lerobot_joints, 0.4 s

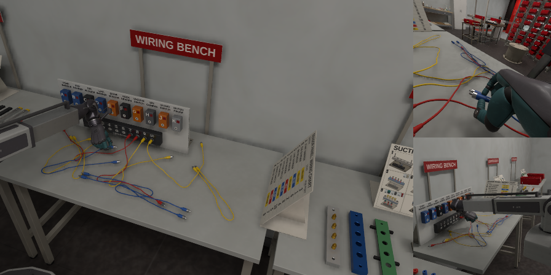R joints -8 82 222 -40 -102 154, 722 -49 58, 29 -33 -90, -75 -66 0, 0, tips 17 36 104, 19 59 104, 7 32 71, -8 28 65, -17 31 57. Torso joints 680. Base. Camera -51 -1108 1047, 68 44 -58, 58 -82 6
{"j1.pos": -8.3, "j2.pos": 81.9, "j3.pos": 222.3, "j4.pos": -39.5, "j5.pos": -101.9, "j6.pos": 154.0, "grip.pos": 0, "thumb_x.pos": 17.5, "thumb_y.pos": 35.8, "thumb_z.pos": 104.0, "index_x.pos": 18.7, "index_y.pos": 59.1, "index_z.pos": 103.8, "middle_x.pos": 6.8, "middle_y.pos": 32.2, "middle_z.pos": 71.0, "ring_x.pos": -8.2, "ring_y.pos": 28.2, "ring_z.pos": 65.2, "little_x.pos": -16.9, "little_y.pos": 31.3, "little_z.pos": 56.7, "t1.pos": 680.0, "forward.pos": 0.0, "left.pos": 0.0, "turn_left.pos": 0.0}

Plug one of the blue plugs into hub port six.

{"j1.pos": -8.5, "j2.pos": 82.1, "j3.pos": 217.4, "j4.pos": -39.9, "j5.pos": -100.6, "j6.pos": 152.8, "grip.pos": 0, "thumb_x.pos": 17.5, "thumb_y.pos": 41.7, "thumb_z.pos": 101.0, "index_x.pos": 19.7, "index_y.pos": 53.1, "index_z.pos": 100.8, "middle_x.pos": 6.8, "middle_y.pos": 32.2, "middle_z.pos": 70.8, "ring_x.pos": -8.2, "ring_y.pos": 29.2, "ring_z.pos": 63.2, "little_x.pos": -16.5, "little_y.pos": 31.3, "little_z.pos": 57.4, "t1.pos": 680.0, "forward.pos": 0.0, "left.pos": 0.1, "turn_left.pos": 0.0}
